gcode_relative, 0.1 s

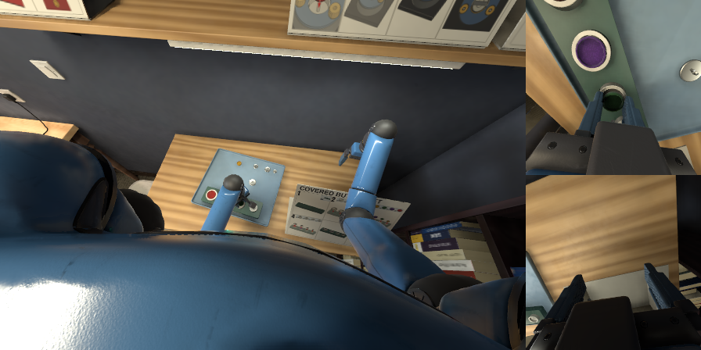R 575 -277 211, 0 0 -100, 0 -100 0, 94. L 326 189 61, 0 0 -100, 82 -57 0, 33. Base. Camera 91 15 892, 44 11 -89, 25 -97 0

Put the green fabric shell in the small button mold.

T2 G91 G1 X-0.4 Y0.4 Z-1.1 A0.0 B0.0 C0.0 S27.1
